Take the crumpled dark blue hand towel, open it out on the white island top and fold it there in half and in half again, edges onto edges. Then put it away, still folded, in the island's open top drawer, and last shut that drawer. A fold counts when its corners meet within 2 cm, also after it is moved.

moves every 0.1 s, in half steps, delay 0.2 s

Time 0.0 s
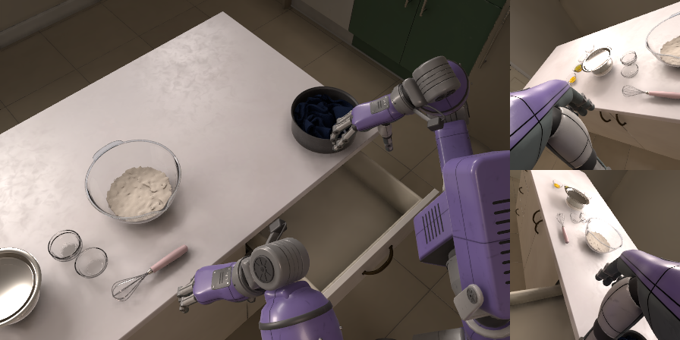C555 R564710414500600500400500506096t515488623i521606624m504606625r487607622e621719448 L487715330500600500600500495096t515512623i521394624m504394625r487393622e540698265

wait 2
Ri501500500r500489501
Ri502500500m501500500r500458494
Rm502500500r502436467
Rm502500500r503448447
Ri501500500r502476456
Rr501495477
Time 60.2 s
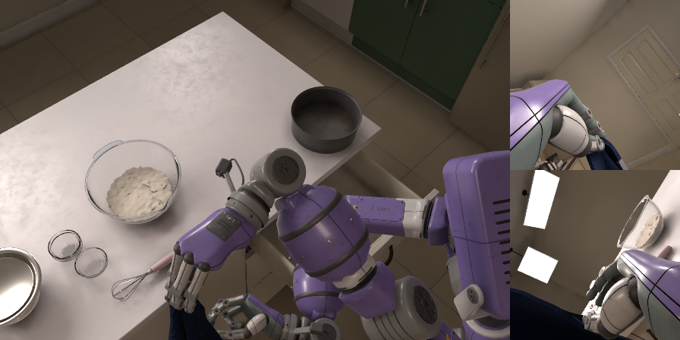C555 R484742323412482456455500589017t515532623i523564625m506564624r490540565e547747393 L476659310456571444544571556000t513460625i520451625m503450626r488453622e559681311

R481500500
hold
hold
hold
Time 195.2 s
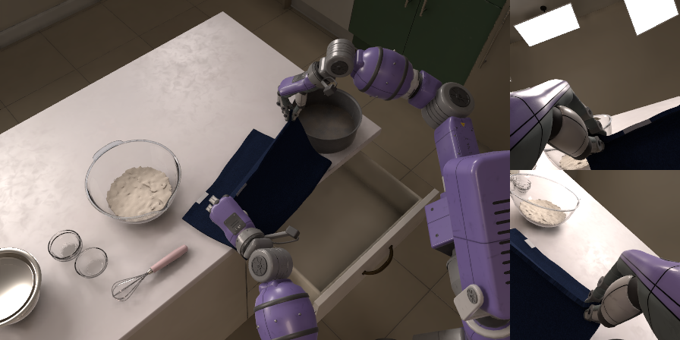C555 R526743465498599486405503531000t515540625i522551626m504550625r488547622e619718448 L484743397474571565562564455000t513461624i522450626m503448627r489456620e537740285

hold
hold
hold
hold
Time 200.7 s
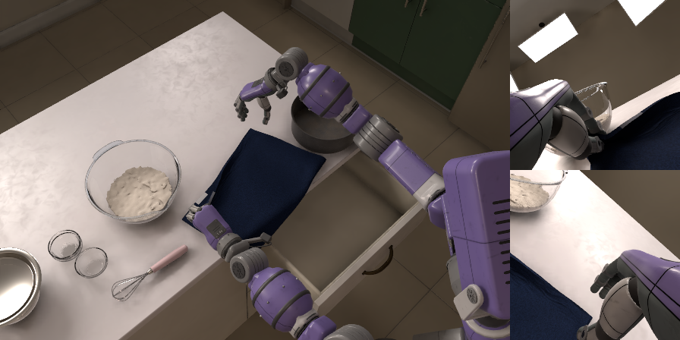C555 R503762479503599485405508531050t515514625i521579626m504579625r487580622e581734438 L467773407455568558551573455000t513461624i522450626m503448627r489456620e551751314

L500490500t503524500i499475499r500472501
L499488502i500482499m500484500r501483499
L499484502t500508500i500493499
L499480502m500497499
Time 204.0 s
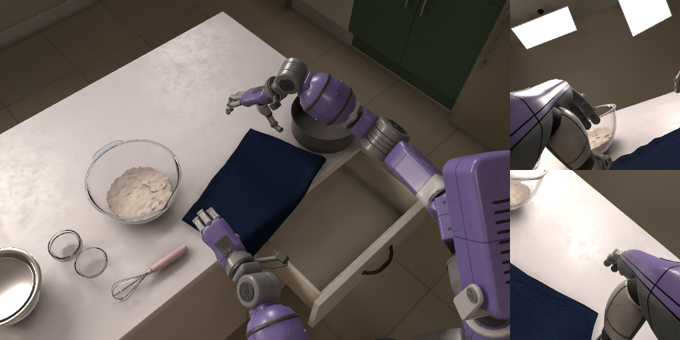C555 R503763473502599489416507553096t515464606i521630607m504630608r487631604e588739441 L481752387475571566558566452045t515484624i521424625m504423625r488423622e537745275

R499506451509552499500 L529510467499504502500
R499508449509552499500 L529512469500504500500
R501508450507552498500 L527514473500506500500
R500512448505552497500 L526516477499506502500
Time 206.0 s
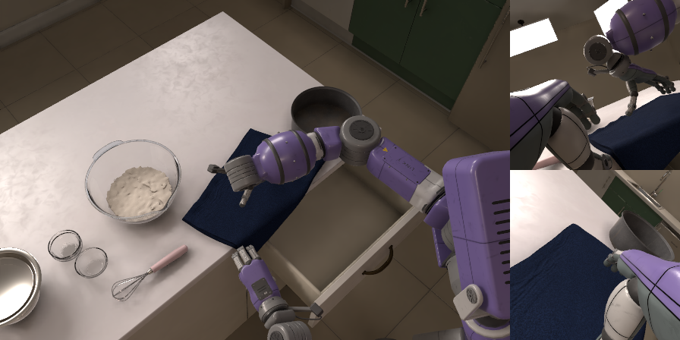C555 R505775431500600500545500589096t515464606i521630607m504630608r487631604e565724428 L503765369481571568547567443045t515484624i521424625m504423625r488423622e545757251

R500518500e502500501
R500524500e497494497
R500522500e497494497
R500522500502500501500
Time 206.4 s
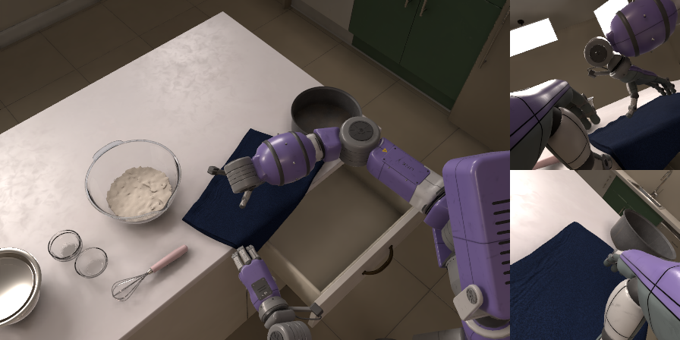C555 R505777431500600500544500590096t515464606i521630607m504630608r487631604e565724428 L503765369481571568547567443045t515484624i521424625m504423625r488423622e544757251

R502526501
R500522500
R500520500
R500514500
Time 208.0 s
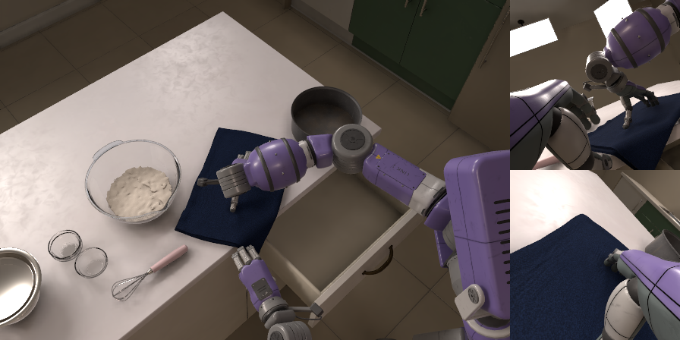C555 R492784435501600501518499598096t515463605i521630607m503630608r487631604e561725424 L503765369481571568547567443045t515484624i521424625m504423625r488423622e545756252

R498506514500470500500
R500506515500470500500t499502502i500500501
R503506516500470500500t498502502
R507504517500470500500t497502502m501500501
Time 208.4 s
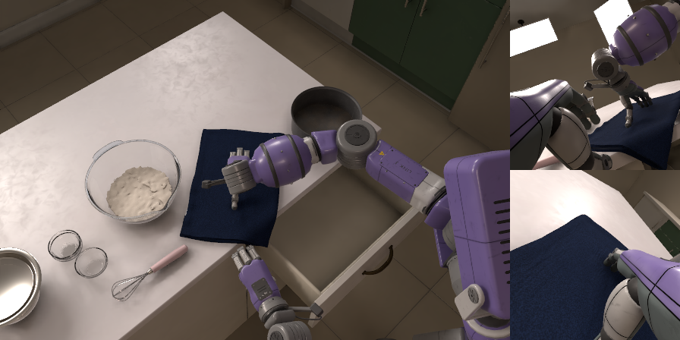C555 R490784438500600502498498600096t518463605i521630607m504630608r487631604e564725427 L503765369481571568547567443045t515484624i521424625m504423625r488423622e545756252

R509506518500470500500
R510506516500470500500t497502501m500501500
R512506516500470500500t497502501
R514506517500470500500
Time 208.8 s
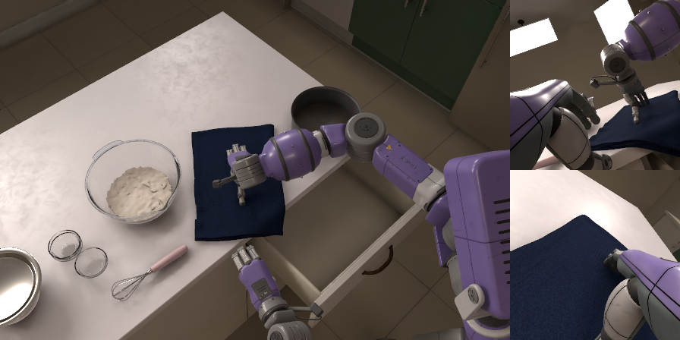C555 R491784440500600502477498597096t517463606i521630607m505630609r487631604e570725432 L503765369481571568547567443045t515484624i521424625m504423625r488423622e545756252

R514506517500470500500t497502502
R514506517500470500500i499499500
R514506515500472500500
R509506511501480498500
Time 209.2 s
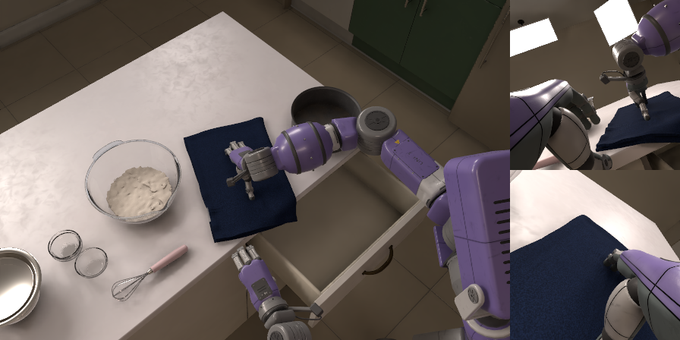C555 R494784443499600501458498591096t515463606i521630607m504631608r487631604e578725437 L503765369481571568547567443045t515484624i521424625m504423625r488423622e545756252

R505506506m499500500
hold
R501506503500500500500
hold
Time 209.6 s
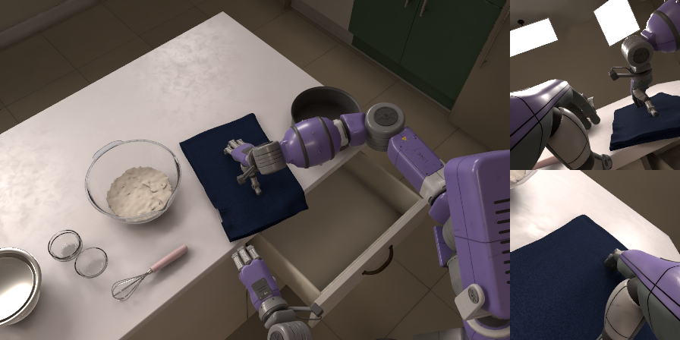C555 R495784445499600501446499584096t515464606i520629607m504631608r487631604e582725440 L503765369481571568547567443045t515484624i521424625m504423625r488423622e545756252

Ri501500501
Rt499502501i501500500
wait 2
R508506507500492500500 L508508515499502502500
R515506511500484500500 L514516528499504504500
R519506514500480500500t500501502m500499500 L518518537498504506500
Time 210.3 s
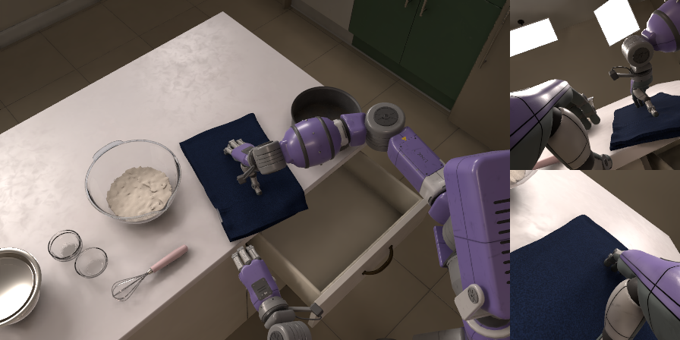C555 R495784445499600501446499584096t514464606i521630607m504631608r487631604e583725440 L503765369481571568547567443045t515484624i521424625m504423625r488423622e545756252

R519506514500480500500 L518518537500504506500e505532531
R519506514500480500500e532496512 L518518535500504506500e511538533
R518506516501482498500 L517520533498502506500
R518506516500482500500t497502501 L515514532499502504500
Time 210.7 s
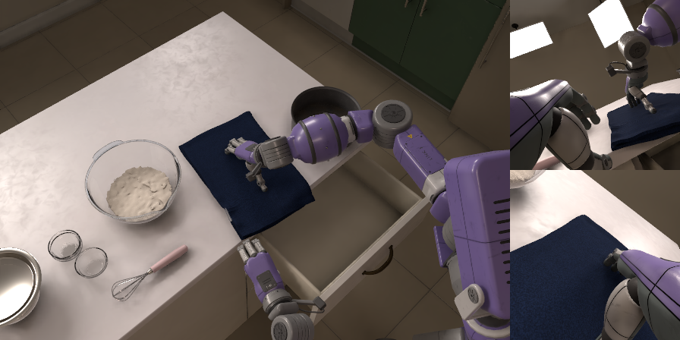C555 R498784447499600501437498577096t516463606i521630607m504630608r487631604e588725442 L506768375481571568543568441045t515484624i521424625m504423625r488423622e545761257

R517506514502482501500 L515516532499502504500
R513506511502488501500t497502501 L516514530
R507502504m500500501 L514514528501500503500
R502488501500498500500 L512514527
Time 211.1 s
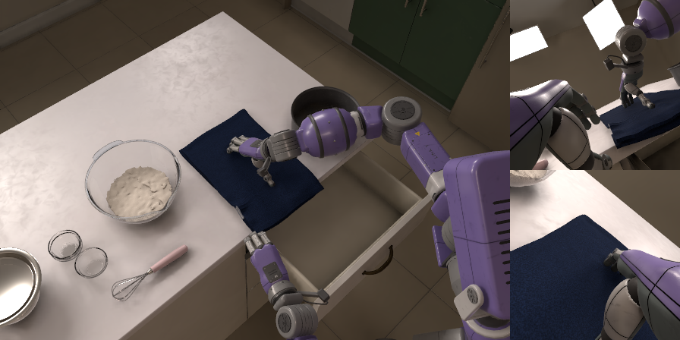C555 R501784450499600501427498569096t516463606i521630607m504630608r487631604e594725445 L509772382480571568540569440045t515484624i521424625m504423625r488423622e547766263

R502470501502496501500 L514514528499502502500
R502456501503496503500t498501501 L516510528499502502500
R500452500503496503500t500499499 L515512526
R500452500503496503500t501499499 L515514526501500503500
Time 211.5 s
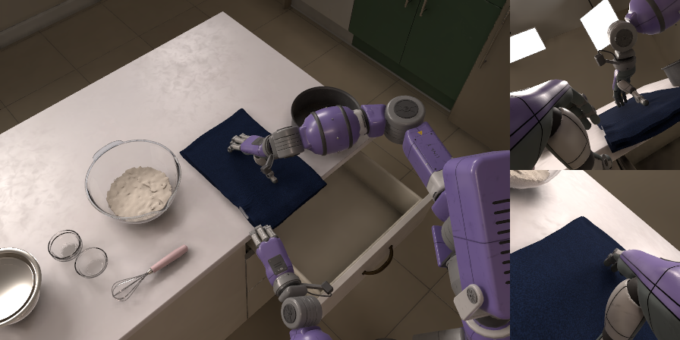C555 R502781450499600501425498566096t514465607i521630607m504630609r487631604e596724445 L512775388479570568539570440045t515484624i521424625m504423625r488423622e549770269

R500456500 L513512525
R500472500501498503500t501499499 L509508518
R500488500
R500498500500500500500
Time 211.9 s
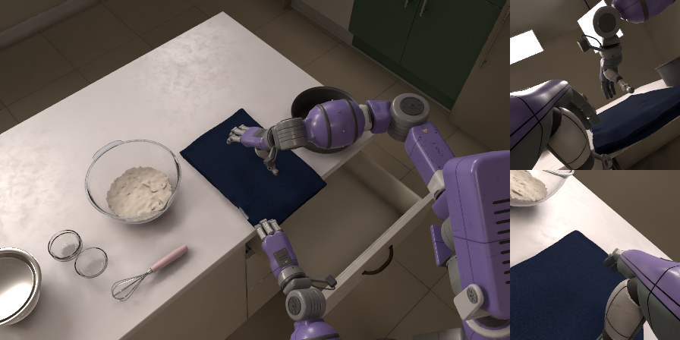C555 R502772451497600503424495564096t514464606i521630607m504630609r487631604e598723446 L515777393478570568537571440045t515484624i521424625m504423625r488423622e551773274

hold
hold
Rt501502503i500497504m500499501
Rt501508509i500491510m500493506r500496504
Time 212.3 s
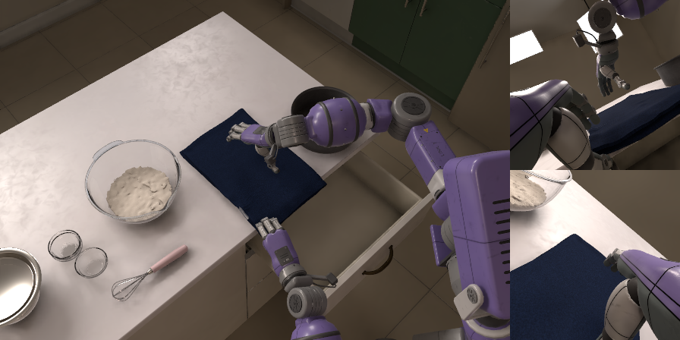C555 R502770451496600504423495564096t515464606i521630607m504630609r487631604e598723446 L516778394478570568537571440045t515484624i521424625m504423625r488423622e552774275

Rt502515513i500484513m500485512r500491509
Rt499520513i500481513m500482513r500481514
Rt501517509m500488509r500485511
Ri500490505m500489506
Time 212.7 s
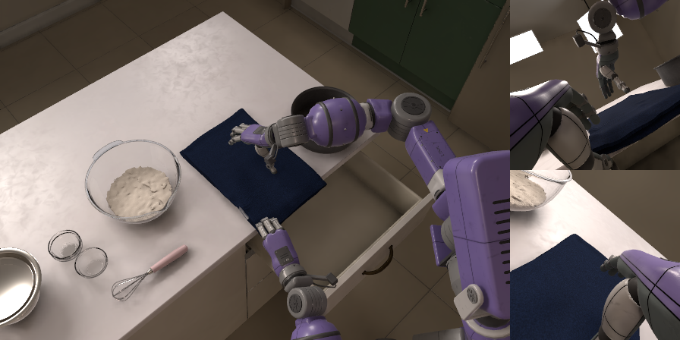C555 R502770451496600504423495564096t516474616i521619618m504621617r487625610e598723446 L516778394478570568537571440045t515484624i521424625m504423625r488423622e552774275

Rt500505502i500495502r500492504
hold
R506500500501498503500t499504501i500497501m500495501r500492502 Lt500503500i500496500m500497500r500497500
R538496493507490511500t500509501i500492501m500491500r500489501 L500500500500502500500t500505500i500495500m500495500r500495500
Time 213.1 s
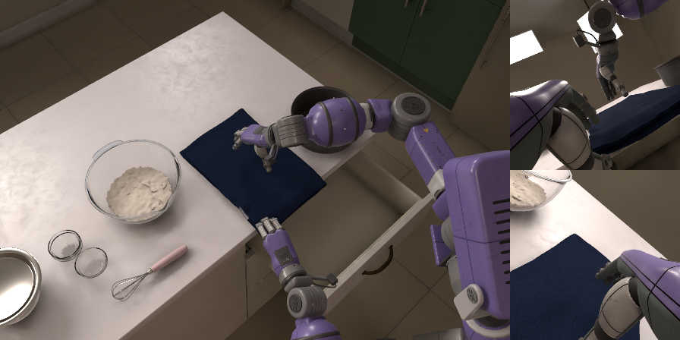C555 R502770450496600504423495564096t516488623i521606624m504607625r487610620e598723446 L516778394478570568537571440045t515484624i521424625m504423625r488423622e552774275

R572490483513482519500t500514501i500487501m500488500r500486501 L501500503
R593484477515476526500t500512501i500487501m500488500r500487500 L501500503501504498500
R596484476515474526500t500505500i500495500m500495500r500495500 Lt500501500
R596490476515474526500t500503500i500496500m500495500r500496500e642524488 L497500501501504498500e496496501
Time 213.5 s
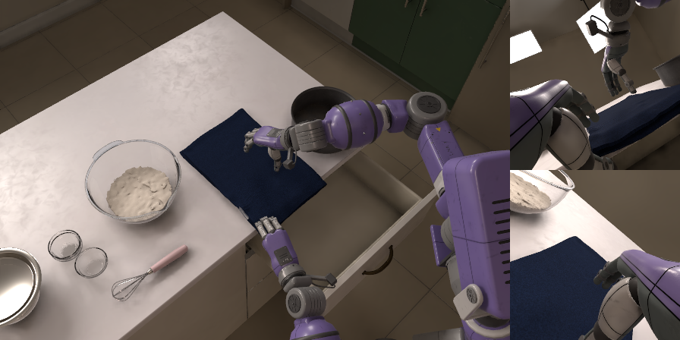C555 R511769449486599509419484557082t515499624i521595625m504597625r487596622e608724448 L516778394479570569537571440054t515488624i521419625m504418625r488418622e551773274

R592494474513476525500t500503500i500499500m500499500e636528476 L499500502501504498500e494494500
R588500473510476522500t500512500i500494500m500497500e631526464 L499500502e492490498
R584506472506478521500t500501500i500499500m500499500 L499500502501502498500
R579512470504478520500t500508500i500495500m500496500 L499500502503504499500
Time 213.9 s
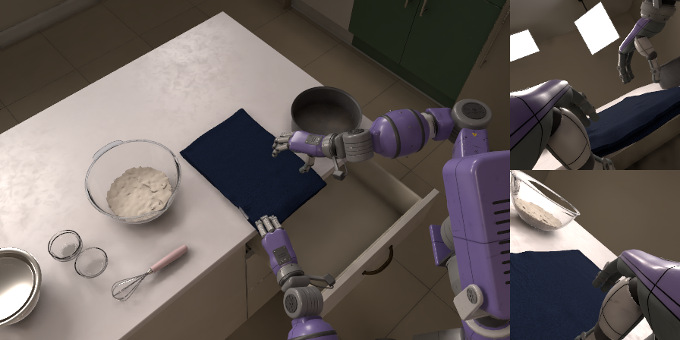C555 R530766444466593516416463539071t515504625i521590626m504591625r488591622e637729446 L516778395482570570536570439055t515488624i521419625m504418625r488418622e550772274

R572518470504478520500t500494500i500502500m500499500 L499500502501504498500
R565526472505482518500 L499500502501504498500
R554532475503490518500
R545540478502496515500 L499502502501502498500
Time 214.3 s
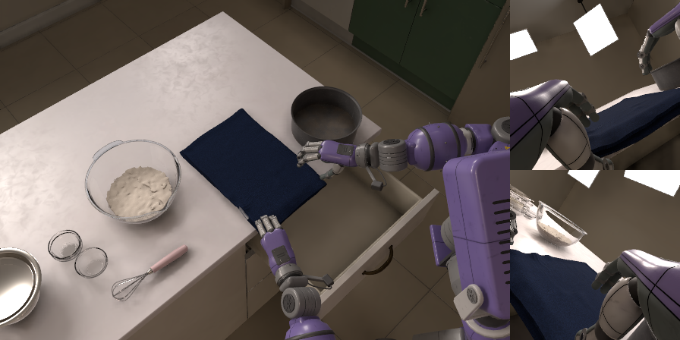C555 R545768437451586513417449524065t515508625i521587626m504589625r488590622e661732435 L516777395484569570535571439055t515489624i521419625m504418625r488418622e548769274

R533542481500500513500 L499500502501504498500
R518530489499500508500 L499500502
R506512495
hold
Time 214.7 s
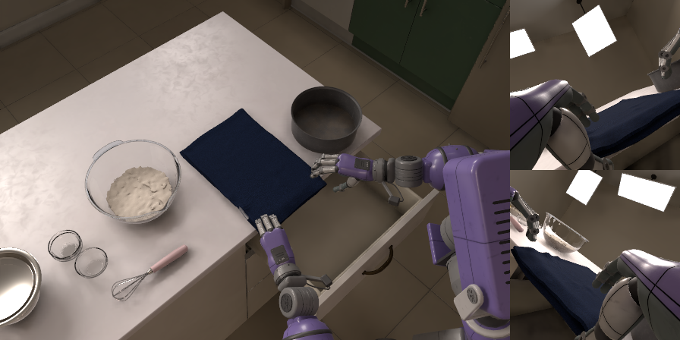C555 R553776433441580513423440521070t515504625i521589626m504589625r488590622e674743422 L516777396487569571535571438055t515489624i521419625m504418625r488418622e547768274

hold
R487514496 L494512511
R475526494 L489522522
R465528497 L486524531
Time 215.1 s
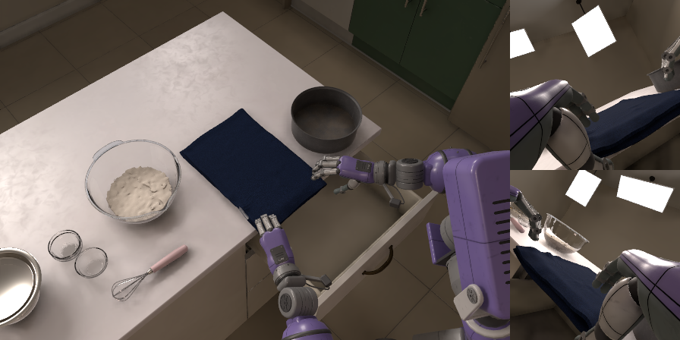C555 R553777433441580513423440521070t515504625i521589626m504589625r488590622e675745420 L516778396487569571535571438055t515489624i521419625m504418625r488418622e547767274

R463522503 L484518531
R463516509 L484510531
R466508514 L483504528
R470502516 L482500524
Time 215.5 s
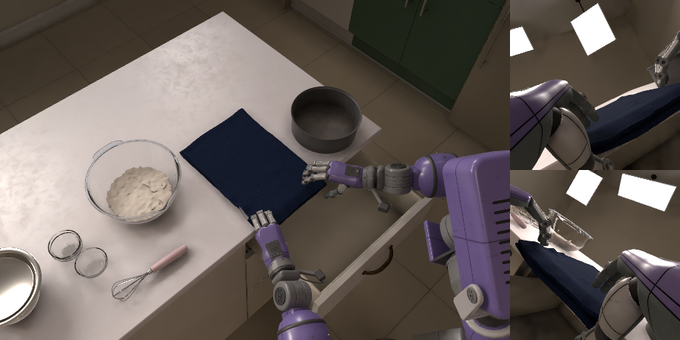C555 R546782432441580513423440521070t515504625i521589626m504589625r488590622e669752423 L513782402487569571535570438055t515489624i521419625m504418625r488418622e547767280

R476496517 L483496520
R483488514 L487490515
R490482512 L490484512
R494480505 L494482506
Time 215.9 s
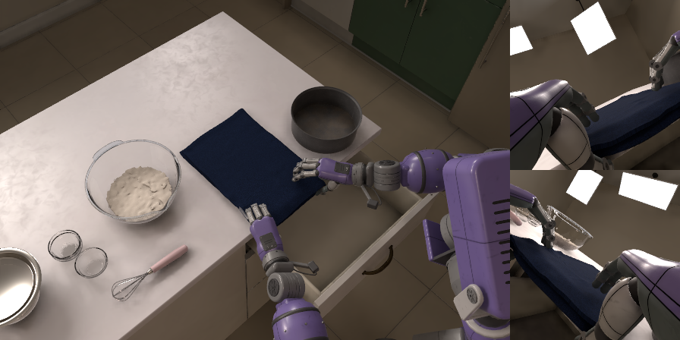C555 R540782436441580513423440521070t515504625i521589626m504589625r488590622e663753428 L509782407487569571535571438055t515489624i521419625m504418625r488418622e545763286

R497480503 L497482503
R500480500 L498482499
R500482500 L500482500
R500490500 L500488500
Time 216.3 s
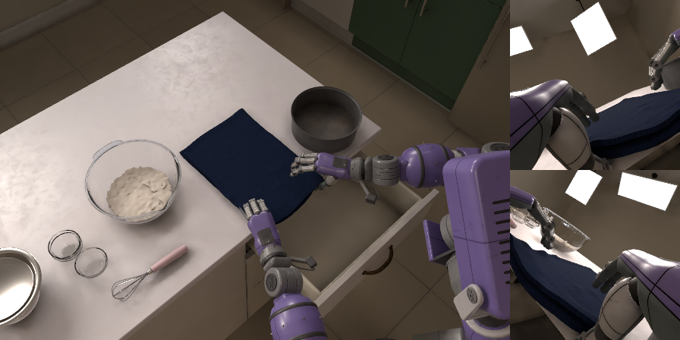C555 R539778437441580512423440521070t515504625i521589626m504589625r488590622e661750430 L508778408487569571535570438055t515489624i521419625m504418625r488418622e544760288

hold
hold
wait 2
R503502499t500503500i500496500m500495500r500495500 L501502498t500494500i500505500m500505500r500505500
R504504499 L501504496
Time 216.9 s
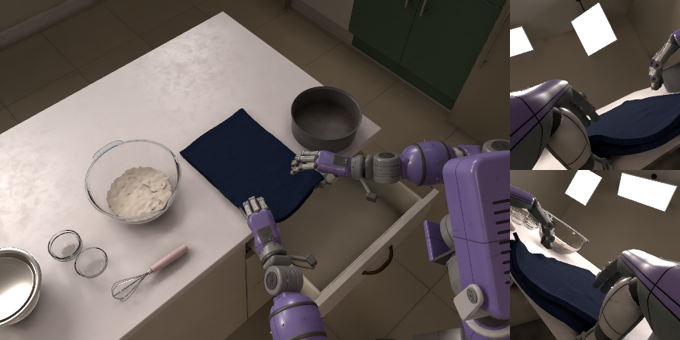C555 R539776437441580513423440521070t515504625i521589626m504589625r488590622e661749431 L508776408487569571535570438055t515489624i521419625m504418625r488418622e543759288

R506504500i500496500m500495500r500495500 L504506495i500505500r500505500
R506504500t499503500i500496500m500495500r500495500 L504506495t500496500i500504500m500504500r500505500
R505504497t499503500i500496500m500495500r500495500 L503506497t500496500i500504500m500504500r500505500
R505504497i500496500m500495500r500495500 L501504496i500504500m500504500r500505500
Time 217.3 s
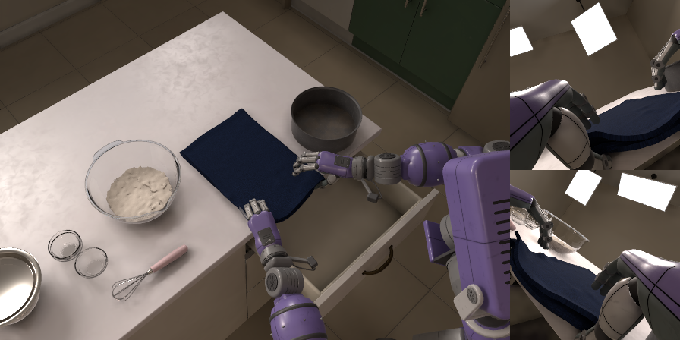C555 R540777437441580513423440521063t516506625i521585626m504584625r488585622e662749430 L509777407487569571535570438045t515483624i521424625m504423625r488423622e544760287

R505504497t500503500i500495500m500495500r500495500 L501504496t500496500i500504500m500504500r500505500
R504504499t500503500i500495500m500495500r500495500 L504504495t500496500i500504500m500504500r500506500
R504504499t500504500i500495500m500495500r500495500 L504506495t500496500i500504500m500504500r500505500
R504504499t500504500i500495500m500495500r500495500 L501506496t500496500i500504500m500504500r500506500
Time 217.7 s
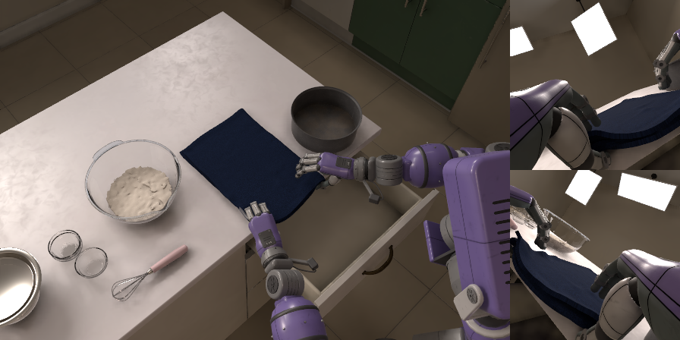C555 R541778436441580513423440521054t515510625i521580626m504578625r488579622e663749429 L509778406487569571535571438036t515479624i521429625m504428625r488429622e544761286

R505504497t500504500i500494500m500495500r500495500 L501506496t500496500i500504500m500504500r500506500
R505504497t500505500i500494500m500495500r500495500 L503504497t500496500i500504500m500504500r500506500
R505504497t500505500i500494500m500495500r500495500 L503504497t500496500i500504500m500504500r500506500
R507504498t500505500i500494500m500495500r500495500 L503504497t500496500i500504500m500504500r500506500
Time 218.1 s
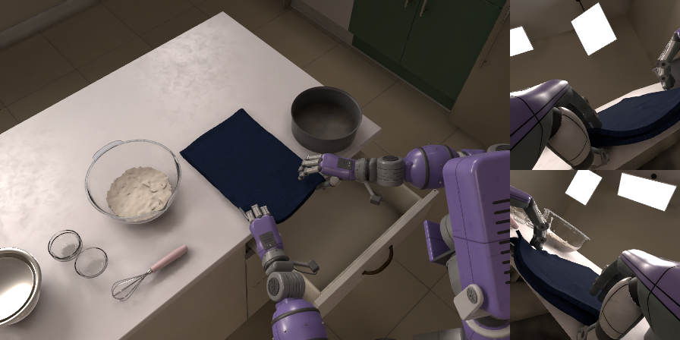C555 R542779436441580513423440521043t515514625i521573626m504572625r488573622e664750428 L509779406487569571535570438027t515475624i521434625m504433625r488437622e545762285

R506504500t500506500i500494500m500495500r500495500 L502506494t500495500i500504500m500504500r500506500
R504504499t500506500i500494500m500495500r500495500 L502506494t500495500i500504500m500504500r500506500
R504504499t500506500i500494500m500495500r500495500 L503504497t500495500i500504500m500504500r500506499
R505504497t500506500i500494500m500495500r500495500 L503504497t500495500i500504500m500504500r500506499
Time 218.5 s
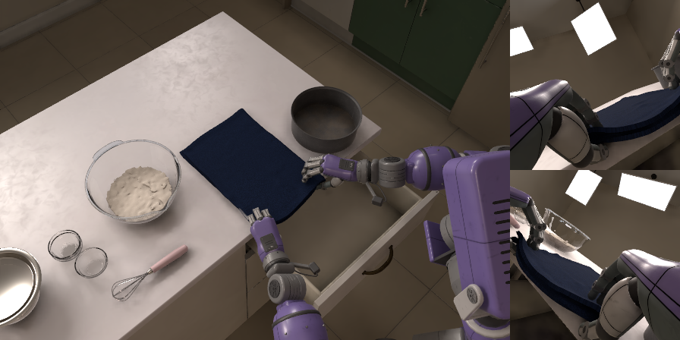C555 R543779436441580513423440521030t515520625i521566626m504566625r488567622e665750427 L510780405487569571535570438017t515470624i521438625m504438625r488443622e545763284

R505504497t500507500i500494500m500495500r500495500 L502506494t499495500i500504500m500504500r500507499
R505504497t500507500i500493500m500495500r500495500 L502508494t499495500i500504500m500504500
R504504499t500507500i500493500m499495500r500495500 Lt500495500i500504500m500505500r500502499
R504504499t500507500i500493500m499494500r500494500 Lt500494500i500505500m500505500
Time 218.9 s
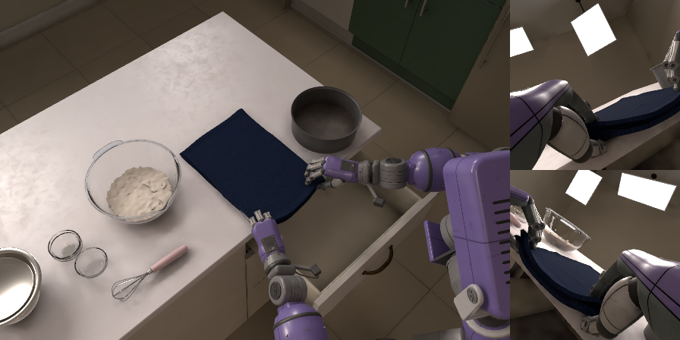C555 R544780435441580513423440521017t515528625i521559626m504560626r488561622e666751426 L511781404487569572534571438007t515464625i521443625m504442625r487446623e545764283

R506506500t500507500i500492499m500494500r500494500 Lt500494500i500506500m500506500
R506506500t500507499i500491497m500493499r500494500 Lt500492499i500507499m500507499
Rt500508499i500494498m500492498r500494500 Lt500496499i499509498m500503499
Rt500509499m500497498r500494499 Lt500488496m500505497r501504498
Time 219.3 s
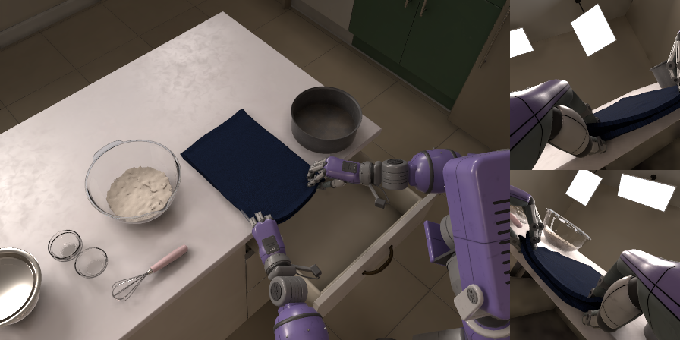C555 R545781435440579513423439521006t515534625i521554627m504556627r488554622e667751425 L511781404487569572534571438004t515463626i522445627m504444627r487445623e546764283

Rt500508498i499493498m501495498r500495499 Lt501478492i498513495m500508496r501505498
Rt501518493i498486495m501492496 Lt503468487i498518493m501511495r501506497
Rt502527488i497480492m501488495 Lt503467486i498519492m501511495
Rt503529487i497479491
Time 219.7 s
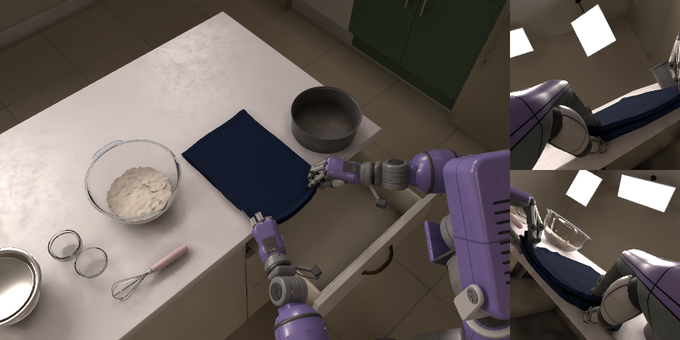C555 R546781435440579513423439520003t516536626i522554627m504555627r487550623e667751425 L511781404487568572534571438003t515463626i521446627m503445626r487446622e546764283

R501506503499502497500
hold
L496508499499498497500m501511495r501503499
R501508504
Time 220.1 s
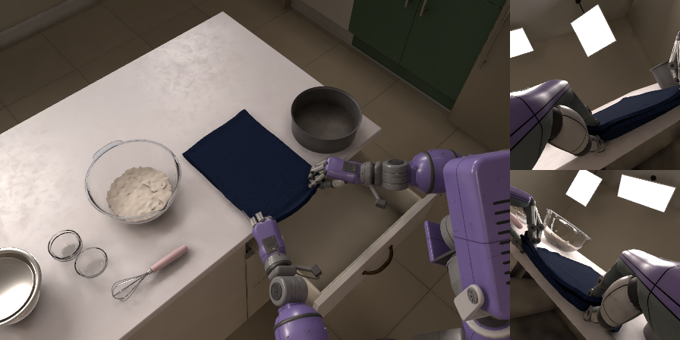C555 R546780435440579513423439521000t516538625i523553627m504553626r487549622e667751425 L511781404487568572534571438001t514462625i520446627m504445626r487447622e546764283

hold
hold
R503494503497500495500m501490495 L499496497
R505472504494498492500 L502478492501498498500
R506458502493496487500e495428528 L504462489501498496500
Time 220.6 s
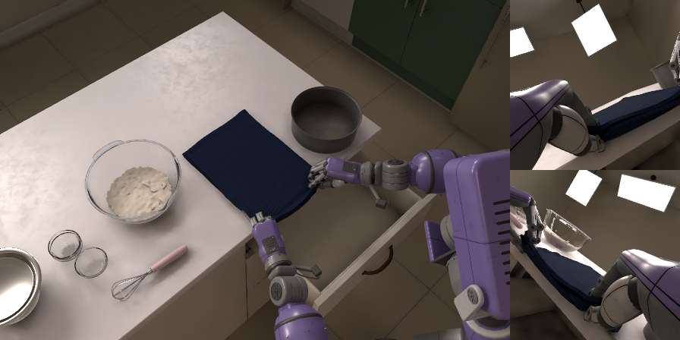C555 R546780435440579513423439521000t516538625i523553627m503553626r487549622e667751425 L511781404487568572535571439001t514461626i520446627m505445626r488447622e546764283

R505454497494494486500e491418529 L506454487499498496500r500502499
R503460497494496486500e490416526 L504454489497498495500e493488489
R503462499494496486500e487414521 L504456489497498495500e487476488
R503462497495496484500 L504456489497498495500
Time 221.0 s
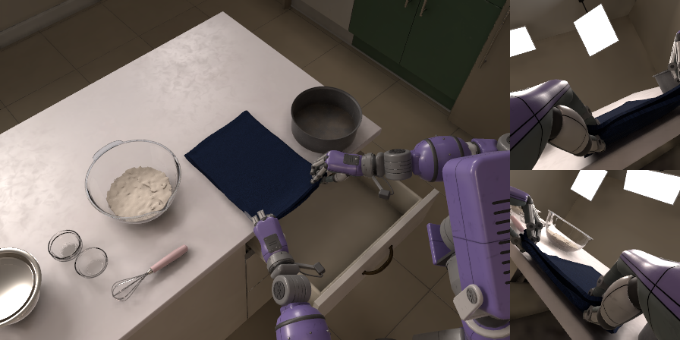C555 R547774434446584508418446521000t516538625i523553627m503552626r487548622e667738430 L512774402488569572537570439001t514462626i520446627m505446626r488450621e545763281

R505460497495496484500 L504452489497498495500
R505460497495496484500 L504452489497498495500
R505456497495498484500 L504450489497498495500
R506456495494498486500 L502454488499498496500
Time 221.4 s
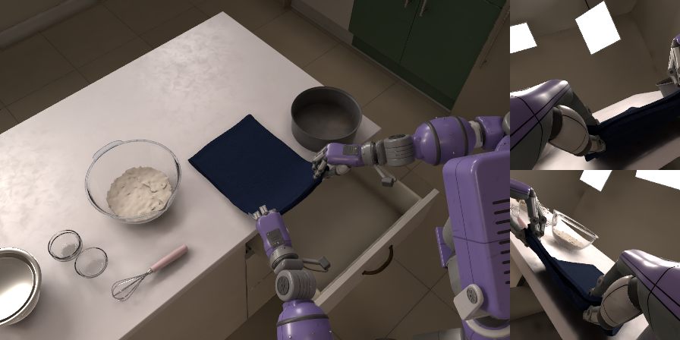C555 R548766433455589503413456520000t516538625i523553627m503552626r487547622e664721433 L514766400490570570540568438001t514462626i520446627m505446626r488451620e542759279

R506454495493500487500e492430487 L501456490499500496500
R508454496493502487500e493436483 L501454490499500496500
R508452496493502487500e495448484 L501454492497498495500
R508452494496500486500 L501454492
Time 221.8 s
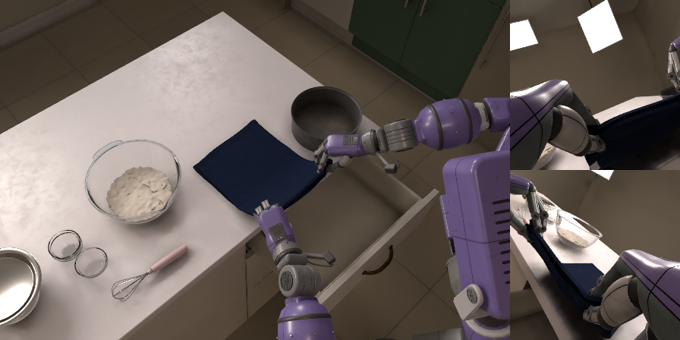C555 R549757432465593498408466521000t516538625i523553627m503552626r487547622e661704432 L515756399492571570542566438001t514462626i520446627m505446626r488451620e540753277

R506450494496500486500 L501452490499498497500
R508452494495502488500 L501454490499498496500
R508452494493502487500 L501452490497500495500
R508450494493500487500 L501452490497500495500
